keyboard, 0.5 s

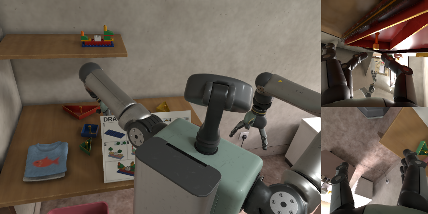R 458 713 867, 0 100 0, -79 0 61, 126, tips 0 -75 145, 23 74 147, 0 74 147, -23 74 147. L -154 852 1129, 69 64 -35, 43 3 90, 31, tips 0 25 145, 23 -92 137, 0 -24 147, -23 -90 139. Base. Camera 929, 5 55 83, 100 -8 0

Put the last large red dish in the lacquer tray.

L> d14 r17 s27 i2 l1 z7 index 0 -5 -4 ring 0 -8 -6
